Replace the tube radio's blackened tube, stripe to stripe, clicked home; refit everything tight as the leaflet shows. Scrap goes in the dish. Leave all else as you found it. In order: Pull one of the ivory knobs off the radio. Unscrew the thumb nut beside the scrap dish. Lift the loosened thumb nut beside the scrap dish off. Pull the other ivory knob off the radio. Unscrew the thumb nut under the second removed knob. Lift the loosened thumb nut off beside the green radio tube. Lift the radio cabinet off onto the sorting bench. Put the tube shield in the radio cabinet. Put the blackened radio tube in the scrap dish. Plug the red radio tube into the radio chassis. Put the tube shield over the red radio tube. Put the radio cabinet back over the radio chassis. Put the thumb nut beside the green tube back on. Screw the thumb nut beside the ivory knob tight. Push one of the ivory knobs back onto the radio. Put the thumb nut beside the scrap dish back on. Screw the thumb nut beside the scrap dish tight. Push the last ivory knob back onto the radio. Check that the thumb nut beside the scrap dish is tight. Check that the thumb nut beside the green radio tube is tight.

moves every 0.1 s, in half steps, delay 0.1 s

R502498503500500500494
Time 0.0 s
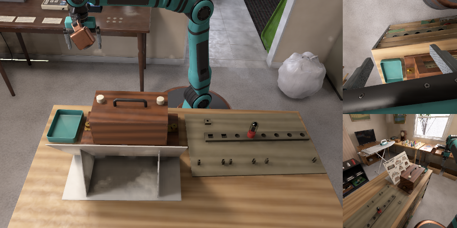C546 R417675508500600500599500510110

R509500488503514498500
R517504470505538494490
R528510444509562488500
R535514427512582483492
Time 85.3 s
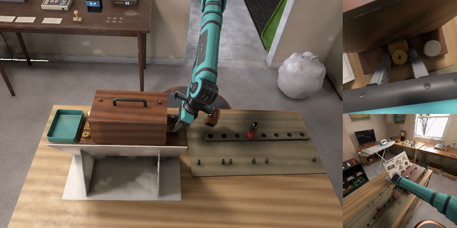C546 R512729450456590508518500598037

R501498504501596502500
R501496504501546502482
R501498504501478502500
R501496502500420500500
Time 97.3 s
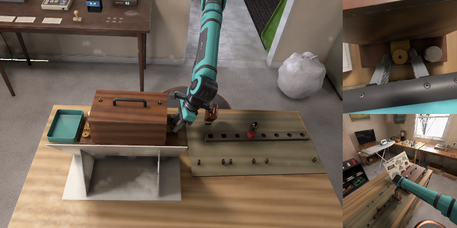C546 R512729450456590504510501599037

R501498504501648502500
R501498504501614502500
R501498504501570502482
R501498504501504502500
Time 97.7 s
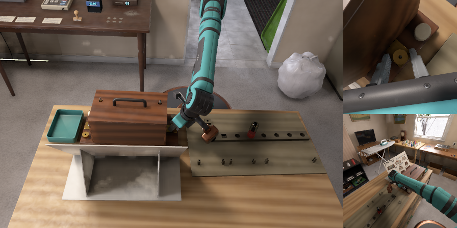C546 R512729450466589529566500575037

R501496502500440500500
R500496500500388500500
R499498498500356500500
R500498497502346499492
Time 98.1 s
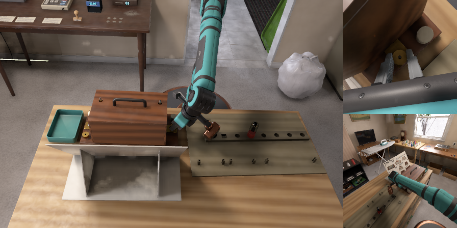C546 R512729450459589519544501590026

R502498499503346500500
R502498499503354500500
R502498499501366502500
R503498500501384502500
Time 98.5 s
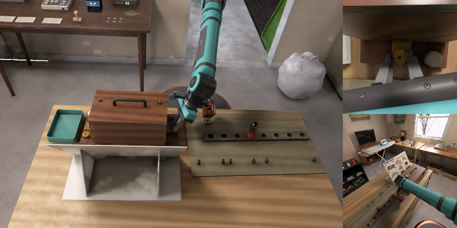C546 R512729450460590481459501591025

R503496500500422503500
R501496502500456503500
hold
hold
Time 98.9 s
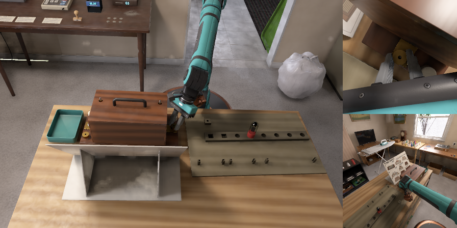C546 R513729449467589469431500573025

R501492502
R501490502
hold
hold
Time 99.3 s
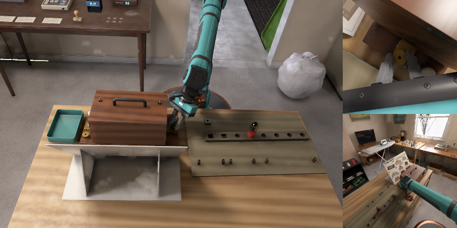C546 R513728449467589468431500572025

hold
R500484503500514500500
R500472503500528500500
R500462500500540500500
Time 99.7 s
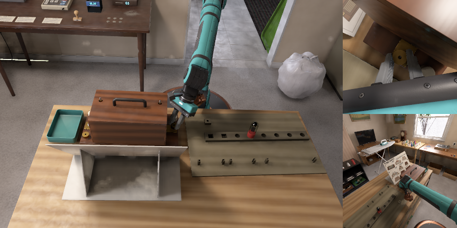C546 R513727449467589469433500574025

R499462496500546500500
R498468484500548500500
R498482474500550500500
R499492461500550500500
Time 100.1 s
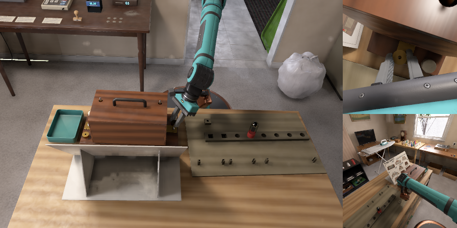C546 R513722448461589478452500588025

R499498458500550500500
R499500456500550500500
R499500456500550500500
R499504458501548502500
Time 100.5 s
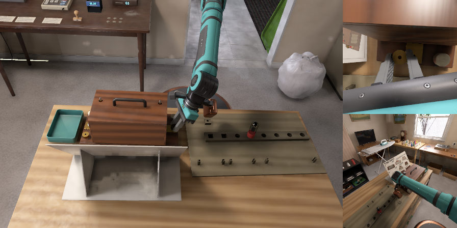C546 R512722442457589489476500597025

R500510463501546502500
R501526472498534501500
R500542480
R502546489
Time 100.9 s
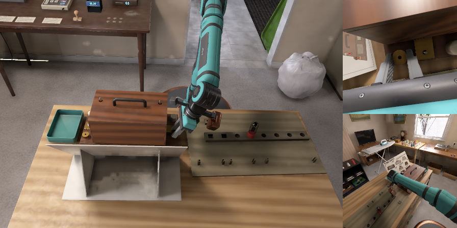C546 R512725436455589500499500600025

R501540494500502500517
R502526499
hold
hold
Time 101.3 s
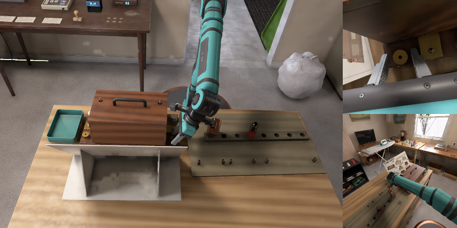C546 R512731435455589500501500600042

hold
hold
R501474502
R500446503
R500406507
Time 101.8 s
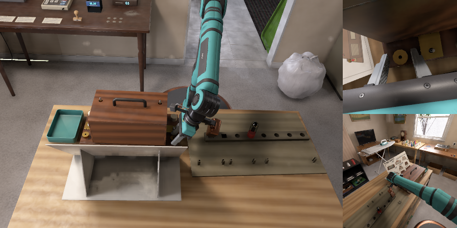C546 R512730435455589500501500600042

R501376512
R501354514
R500342517
R497340522
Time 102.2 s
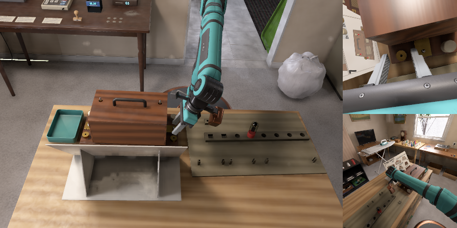C546 R512709436455589500500500600042

R491344524499500498510
R479368528501500484500
R467396532499502466519
R452430536500502443500
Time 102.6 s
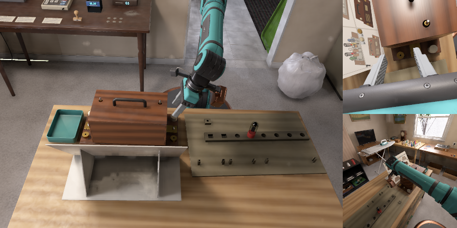C546 R511690439458591500500500600063

R444454539500500426518
R435468541498500414500
R431476541499500408511
R433478540498500414500
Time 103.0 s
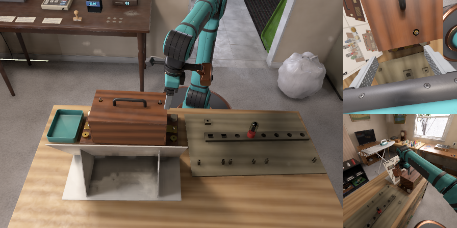C546 R501683445501600500501500600101

R441482534498500427500
R459486525497500450500
R478490517
R492494509500500487500
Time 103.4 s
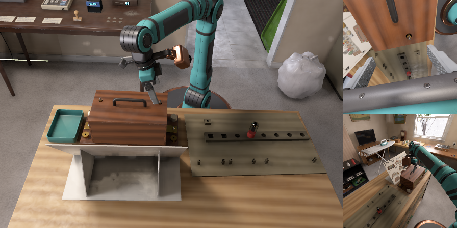C546 R493681449533594499501501600101

R499496506
hold
hold
hold
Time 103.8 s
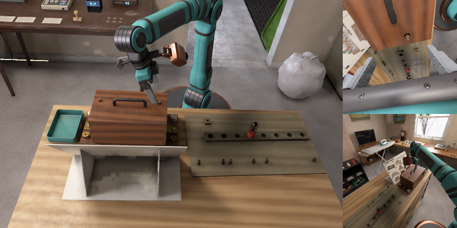C546 R493680450535594500501500600101

hold
hold
R504498502
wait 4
R481506504500500520476
R461516504501500542460
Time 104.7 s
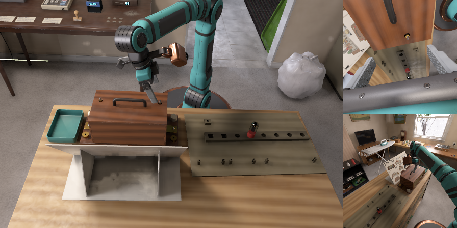C546 R493681450535594500501500600101

R444522505500500557461
R442520503501500562500
R455512503500500547500
hold
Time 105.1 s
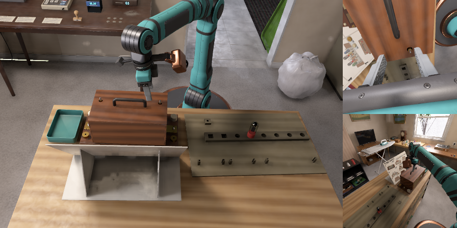C546 R486684450509600500501500600055

hold
hold
hold
R502496503498500501500
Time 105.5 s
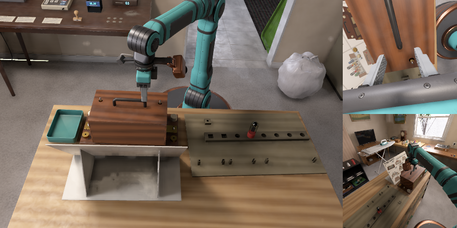C546 R483685450500600500501500600055

hold
hold
R482508503500500500495
R462520503500500500488
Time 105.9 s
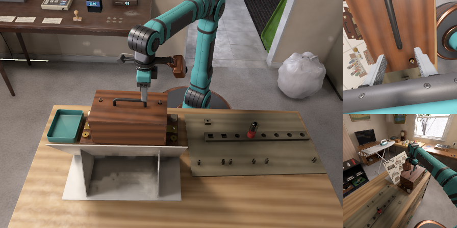C546 R483685450500600500501500600054

R438532504
R424540504500500500497
R429544505
R441546504
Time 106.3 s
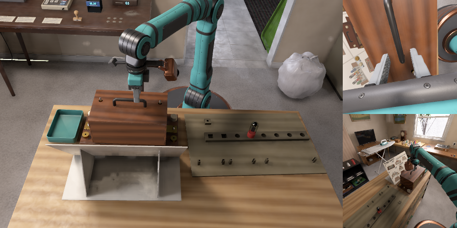C546 R473690450501600500501500600040

R464544505
R482542503
R494530502
R500516503
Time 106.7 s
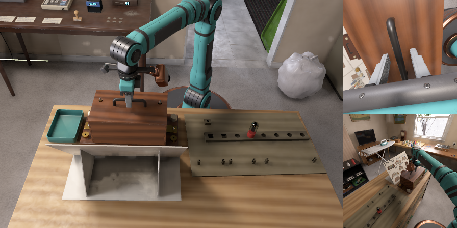C546 R468696451500600500501500600040

hold
R501500502500502500460
hold
hold
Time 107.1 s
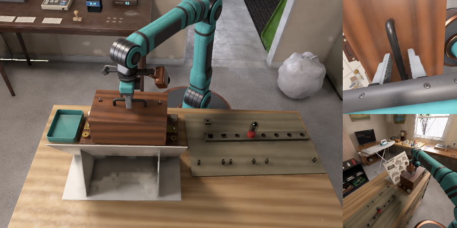C546 R468698450500600500502500600013

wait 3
R502484503
R502470503
R502452503
R502434503
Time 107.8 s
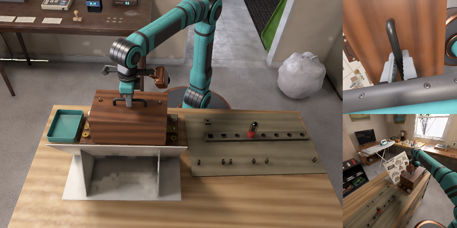C546 R468697450501600500502500600013

R502412503
R501394502
R501382502
R501376502
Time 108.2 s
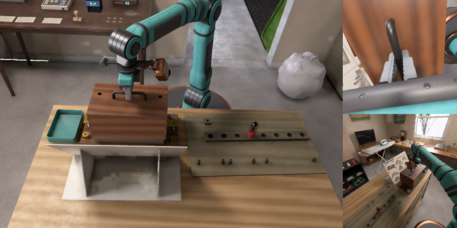C546 R468687451501600500502500600013

R502376503
R502378503
R502392503
R502410503
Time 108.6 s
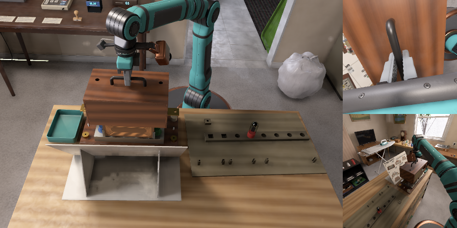C546 R468669451501600500502500600013

R502438503
hold
hold
hold
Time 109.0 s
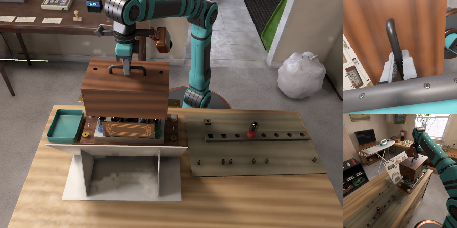C546 R468658451500600500502500600013

hold
hold
R529494496
R559494489498498501500
R596492481
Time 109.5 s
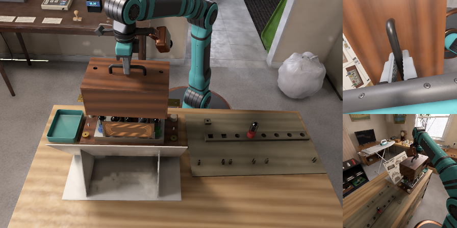C546 R468658450500600500502500600013

R621492478
R634492473500498500500
R640492471
R642494469
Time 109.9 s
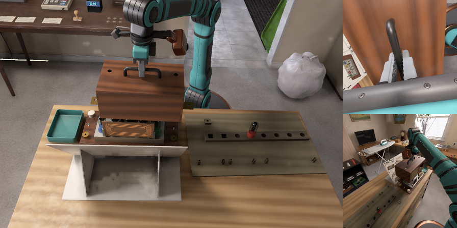C546 R486658446499600500501500600013

R645494470499498498500
R646492471
R646492471499496498500
R645494470
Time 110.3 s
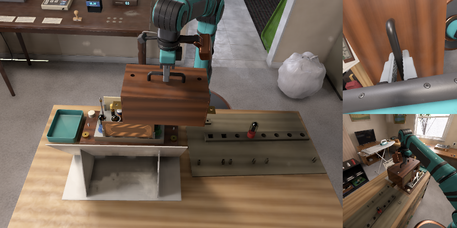C546 R508658441500600500501500600013

R645494470
R645494470
R643492471
R643492471500496500500
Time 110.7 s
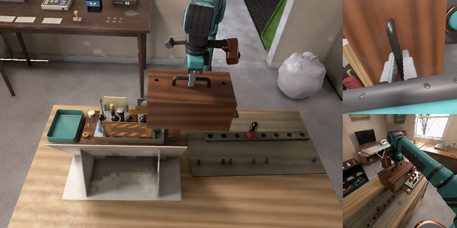C546 R529658436500600500500500600013

R643494471
R645494470
R643496468
R641498462499498498500
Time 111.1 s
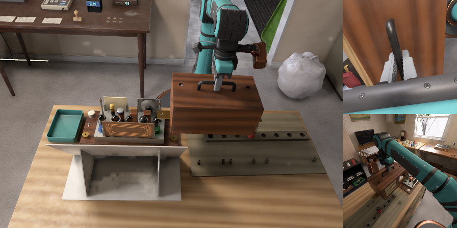C546 R550658432499600500499500600013

R636500451
R620508433
R600518413
R572530392
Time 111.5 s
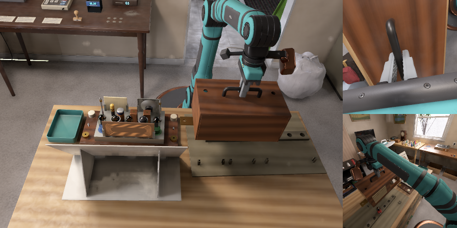C546 R568659426500600500498500600013

R544538378500498500500
R521542370
R508544367
R500544366
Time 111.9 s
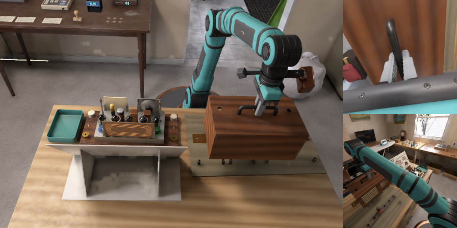C546 R577664408500600500497500600013

R498546367
R497548368
R497554372
R498570390
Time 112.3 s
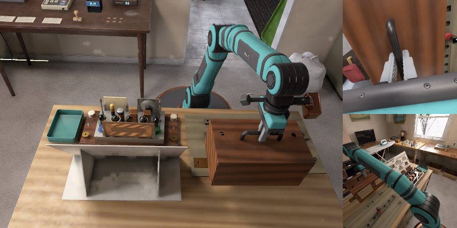C546 R577672388500600500497500600013

R497588412
R498604444
R499610471
R500602490
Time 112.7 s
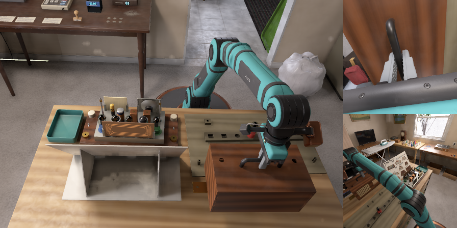C546 R577687372500600500497500600013

R500584500
R501562504
R501546504500500500532
hold
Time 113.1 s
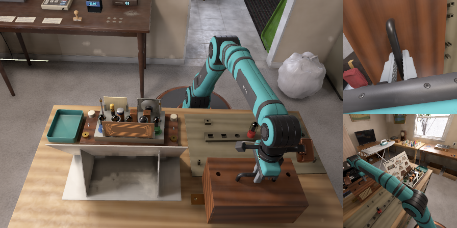C546 R577700371500600500497500600017

R500516503
hold
hold
hold
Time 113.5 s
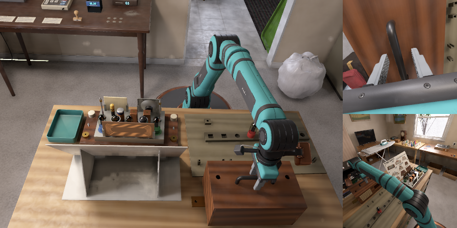C546 R577703371500600500497500600045

hold
hold
R498498501
hold
R497498502
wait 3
R500470500
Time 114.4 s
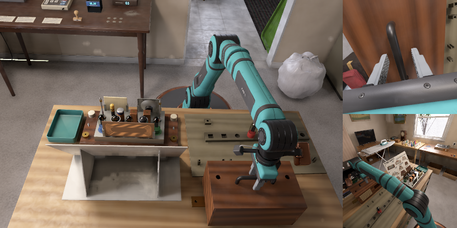C546 R576703371500600500497500600045

R498440504500502500500
R484412522500510500500
R463406545500518500500
R439424575500532500500
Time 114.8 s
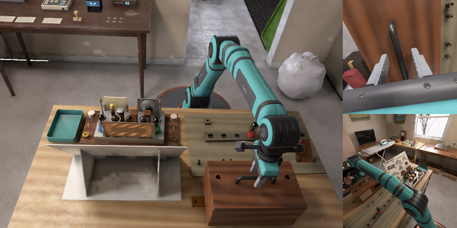C546 R575695372500600500499500600045

R418452598499542498500
R406476615500552500500
R399490622500554500500
R399494625500556500500
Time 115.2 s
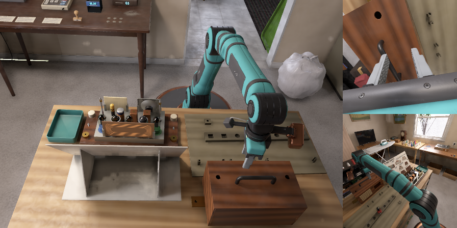C546 R566688383500600500517500599045

R397496624500556500500
R399494625500556500500
R397494624500556500500
R396494622501556502500
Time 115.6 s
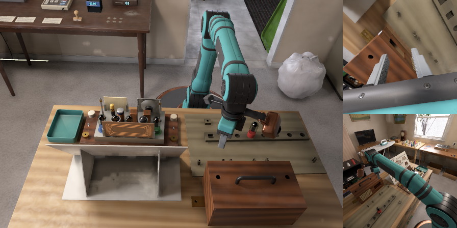C546 R548688404500600500548500588045

R389496620501558502500
R379496612501562502500
R368496603501566502500
R354496589500572503500
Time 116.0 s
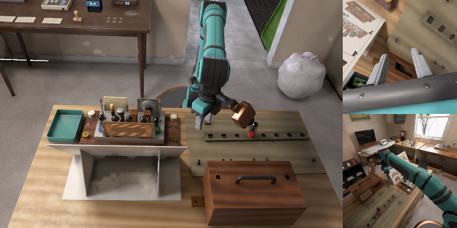C546 R534687419500600500570500572045

R342498575500576503500
R338506563500576503500
R337518556500574500504
R344534549500568500500
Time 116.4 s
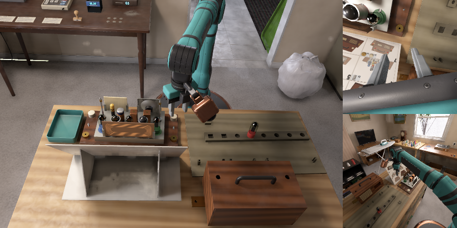C546 R511687431500600500591500541045

R356546545501560502500
R379548538501548502500
R404542529500536503500
R439528518500522503500
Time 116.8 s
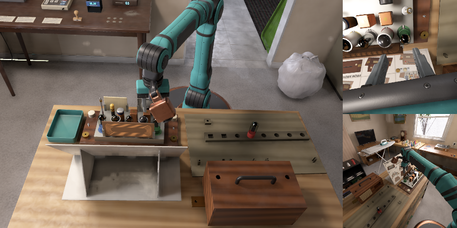C546 R487694439501600500600499506049

hold
R489504506500504503503
hold
R500498503
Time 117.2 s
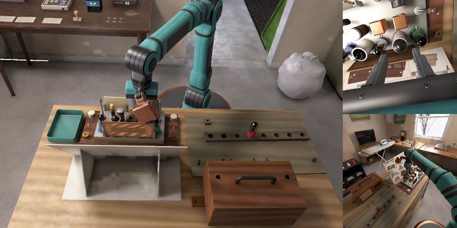C546 R481697440500600500600500498052

R501498502500500500495
hold
hold
hold
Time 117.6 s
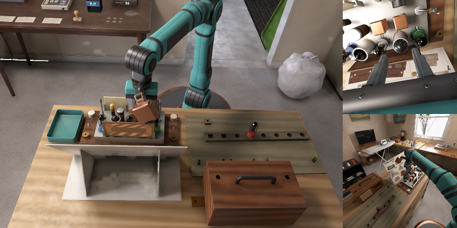C546 R481697440500600500600500498047

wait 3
R504496502
hold
hold
R502520503500500500503
R502546503
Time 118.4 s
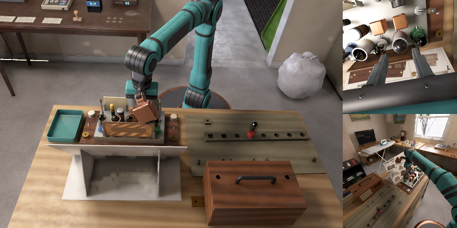C546 R481697440500600500600500498047

R504568502500498500495
R504576502
R504570502
R502558503
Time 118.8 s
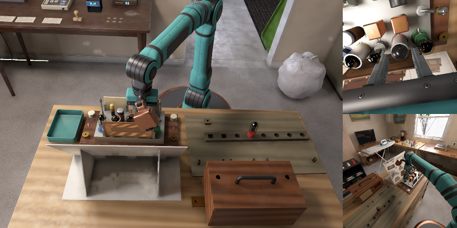C546 R481708440500600500600500499045

R502538503
R501520502
hold
R501500502500500500494
